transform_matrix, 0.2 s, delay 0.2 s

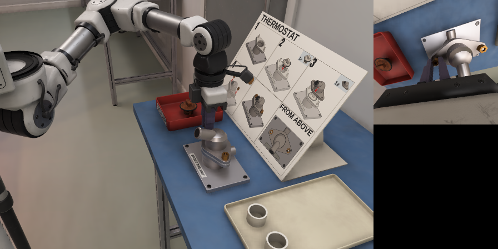R 624 -143 87, 0 -1 -100, -26 -96 1, 14. Camera 231 -688 568, 42 69 -58, 86 -52 0
matrix: 0.965 -0.264 0.000 0.624 -0.264 -0.964 -0.006 -0.143 0.002 0.005 -1.000 0.087; gripper: 0.014

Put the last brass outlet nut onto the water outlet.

matrix: 0.866 -0.499 -0.003 0.625 -0.499 -0.866 -0.003 -0.143 -0.001 0.005 -1.000 0.087; gripper: 0.009
